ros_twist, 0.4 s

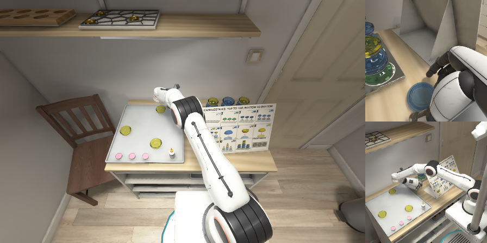R 705 85 39, 35 -40 -85, -76 -65 0, 67, tips 21 6 176, 21 126 178, 9 62 105, -14 57 94, -30 55 85. Base. Head 0 50. Camera 19 158 828, 64 0 -77, 0 -100 0

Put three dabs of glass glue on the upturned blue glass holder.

twist: {linear: {x: -0.009, y: 0.008, z: 0.078}, angular: {x: 0.02, y: 0.15, z: 0.20}}
gripper: {position: 0.067}
thumb: {thumb_x: 0.000, thumb_y: 0.000, thumb_z: 0.000}
index: {index_x: 0.000, index_y: 0.000, index_z: 0.000}
middle: {middle_x: 0.000, middle_y: 0.000, middle_z: 0.000}
ring: {ring_x: 0.000, ring_y: 0.000, ring_z: 0.000}
little: {little_x: 0.000, little_y: 0.000, little_z: 0.000}
cmd_vel: {linear: {x: 0.000, y: 0.000}, angular: {z: 0.000}}
head: {pan: 0.00, tilt: 0.00}
